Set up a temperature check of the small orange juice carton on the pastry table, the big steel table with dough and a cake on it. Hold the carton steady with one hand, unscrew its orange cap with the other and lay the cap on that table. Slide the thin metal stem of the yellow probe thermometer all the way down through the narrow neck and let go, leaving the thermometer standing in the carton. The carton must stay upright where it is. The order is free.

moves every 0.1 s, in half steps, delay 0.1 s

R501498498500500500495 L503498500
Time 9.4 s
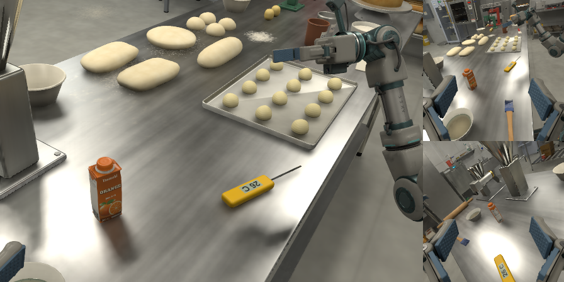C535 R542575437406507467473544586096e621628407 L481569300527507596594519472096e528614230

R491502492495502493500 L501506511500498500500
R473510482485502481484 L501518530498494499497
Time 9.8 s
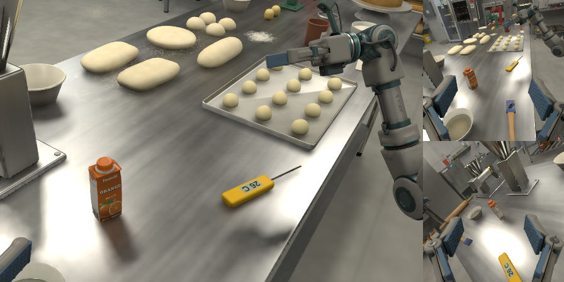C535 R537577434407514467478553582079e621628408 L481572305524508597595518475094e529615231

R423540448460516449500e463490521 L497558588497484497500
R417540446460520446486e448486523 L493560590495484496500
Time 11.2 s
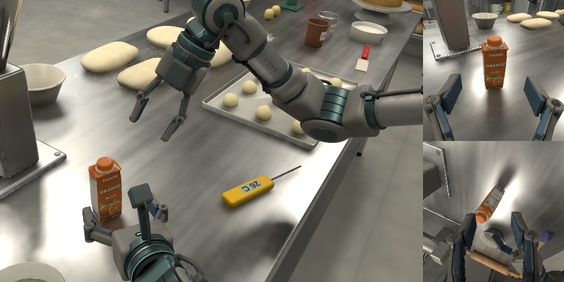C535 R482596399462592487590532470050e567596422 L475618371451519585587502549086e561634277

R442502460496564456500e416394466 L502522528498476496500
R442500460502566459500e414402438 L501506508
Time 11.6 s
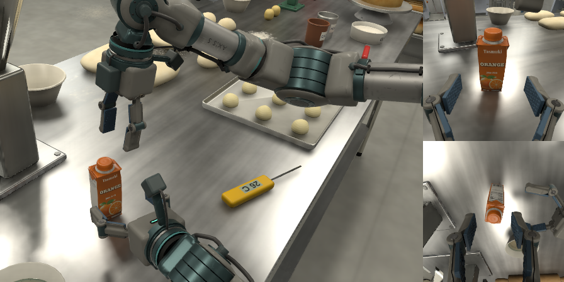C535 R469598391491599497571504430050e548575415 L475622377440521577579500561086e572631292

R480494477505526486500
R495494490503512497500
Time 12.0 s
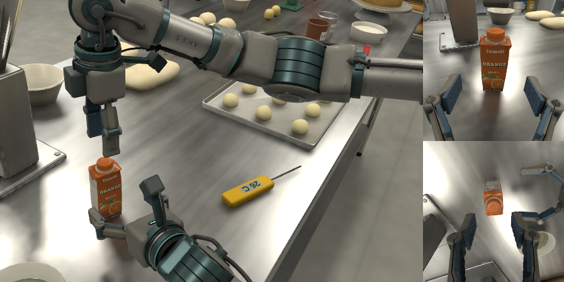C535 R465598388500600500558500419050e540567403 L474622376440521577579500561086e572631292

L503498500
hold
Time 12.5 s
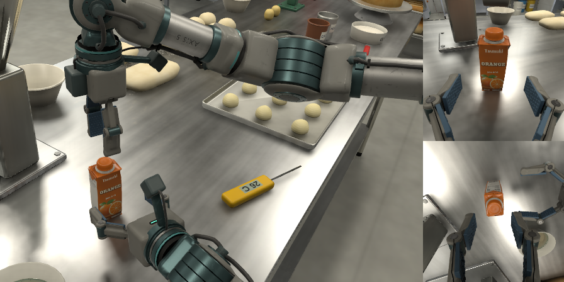C535 R465598388500600500559500419050e540567403 L474622376440521577579500561086e573631292

R503494497 L501494496
R504494495
hold
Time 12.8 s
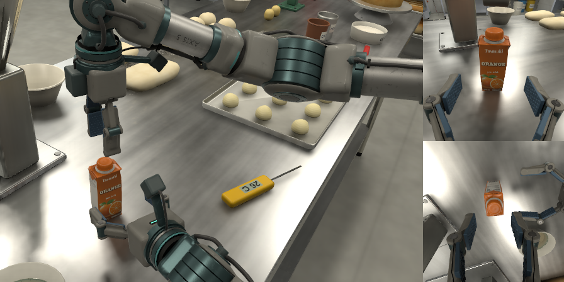C535 R465597388500600500559500419050e540567403 L474622376440521577579500561086e573631292

L503496497
hold
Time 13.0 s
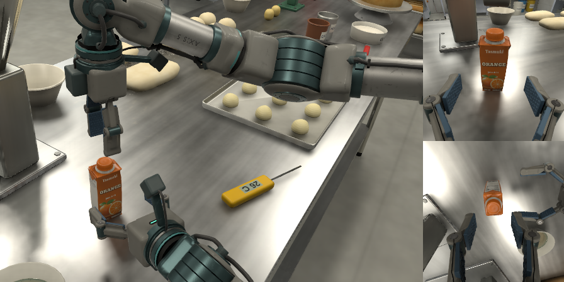C535 R466597388500600500559500419050e540567403 L474622376440521577579500561086e573631292

L501498498
R501502496500498500500 L495502506
R501510496500494500503 L488506514500500500503
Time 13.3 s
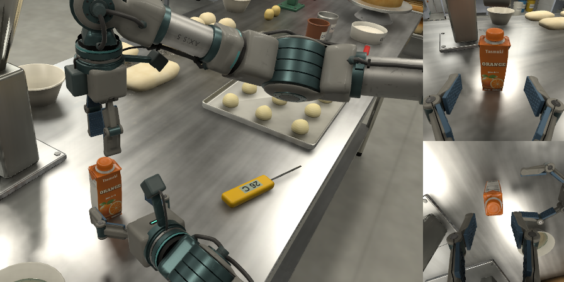C535 R466597388500600500559500419050e540567403 L475622376440521577579500561086e573631292

R501520496500492500500 L480510523
R501528496500490500494 L474514530500500500493
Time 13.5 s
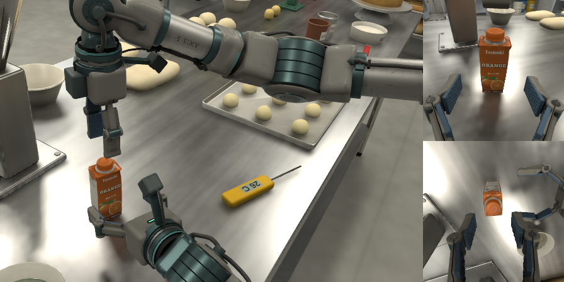C535 R465598387500600500559500420050e540567403 L474622377440521577579500561086e571631293

R503526497 L474510533
R503520497502496501494 L478506528500500500488
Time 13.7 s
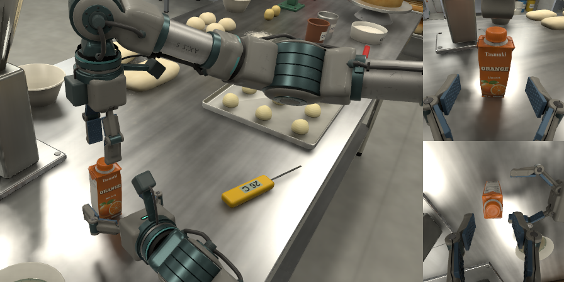C535 R465602387500600500563500422051e541569403 L470624381440521577579500561088e568630295

R503514497 L483502522
R504514498 L490500518500500500462
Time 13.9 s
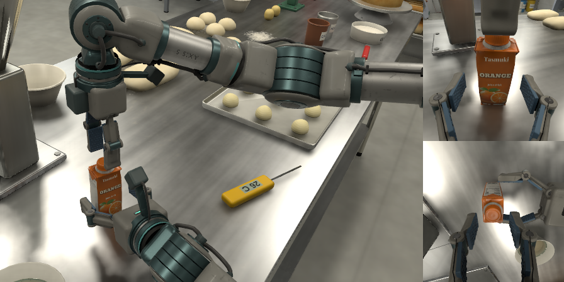C535 R465605387500600500564500423045e541570403 L467626384440521577579500561076e565629297

R504512498
R501508498 L502496501
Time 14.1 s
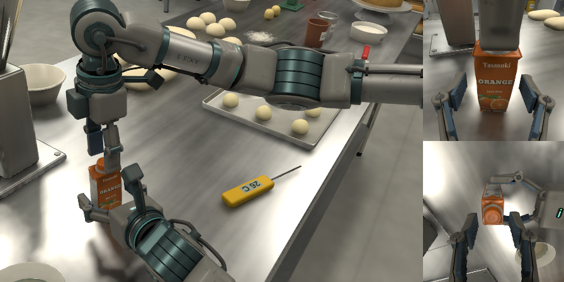C535 R465606387500600500564500424045e541571404 L466626387440521577579500561068e563628298

L501496498
R503498497500500500503
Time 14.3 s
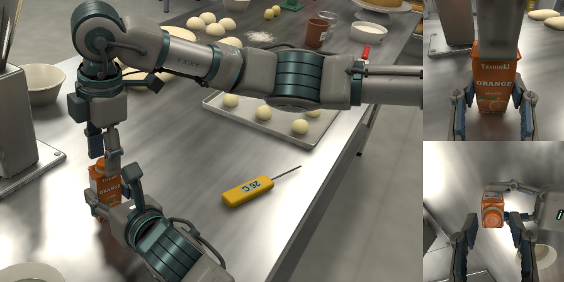C535 R465608387500600500564500423045e542572404 L466626387440521577579500561046e563627298

hold
R503496497500500500469
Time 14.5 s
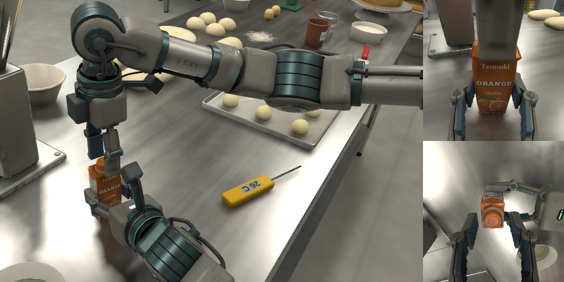C535 R465608387500600500564500423046e542572403 L466626387440521577579500561046e563627299

hold
hold
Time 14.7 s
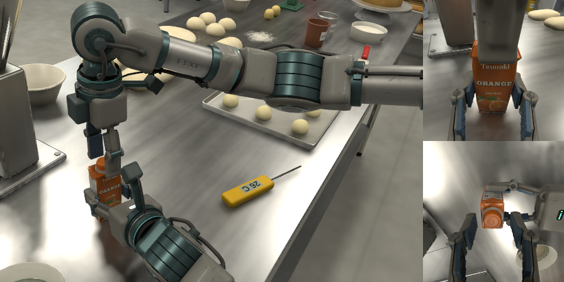C535 R465608387500600500564500423048e542572403 L466626387440521577579500561046e563627299

hold
hold
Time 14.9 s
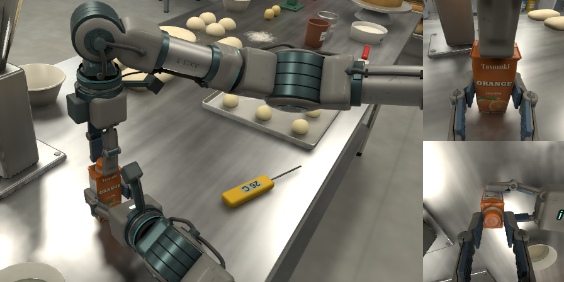C535 R465608387500600500564500423031e542572403 L466626387440521577579500561046e563627298

hold
hold
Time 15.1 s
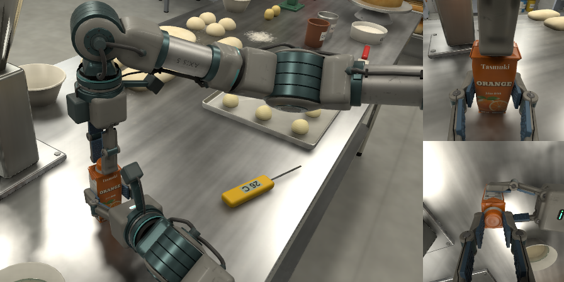C535 R465608387500600500564500423026e542572403 L466626387440521577579500561046e563627298

hold
R503496497500454500500
R503496497500406500500
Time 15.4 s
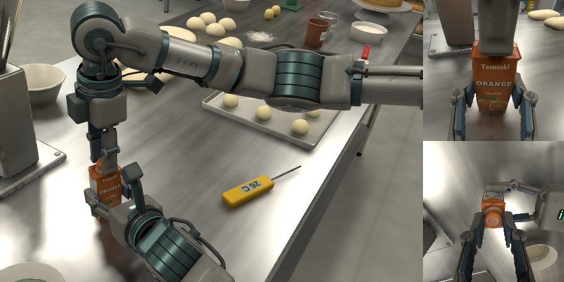C535 R465608387500600500564500423026e542572403 L466626387440521577579500561046e563627298

R504496498500388500500
R505496497500388500500
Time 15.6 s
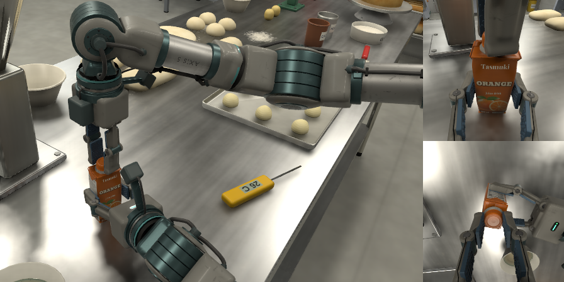C535 R465608387500600500586500449026e542571404 L465626387439521577578500562046e563627299

R503496497500388500500
R501496496500390500500
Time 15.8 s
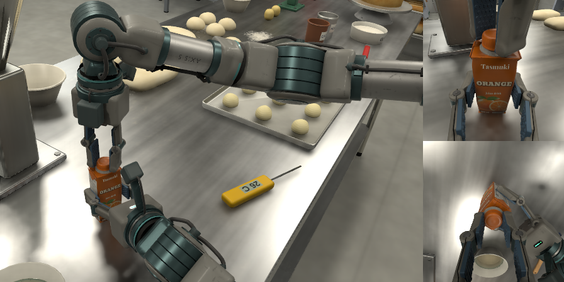C535 R465608387500600501599500489026e542569406 L466626387440521577579500561046e563627298

R503496497500390500500e498494499 L501496498
R503496497500390500500
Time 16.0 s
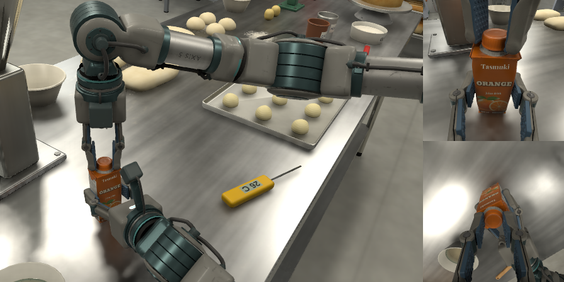C535 R465608387500600501595500530026e542568407 L465626387440521577579500561046e563627299

R503496497498390499500
R503496497498390499500
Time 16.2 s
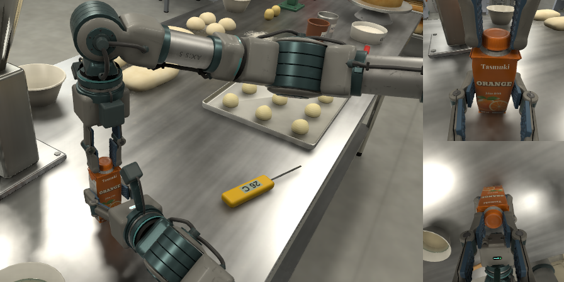C535 R465608387500600501575500566026e542567407 L465626387440521577579500561046e563627298

R501496496499388502500
R501496496499388502500
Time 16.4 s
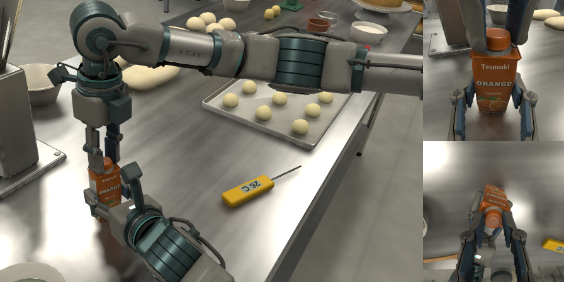C535 R465608387500600501541499591026e542566408 L465626387440521577579500561046e563627299

R501496496500388500500
R501496496500390500500
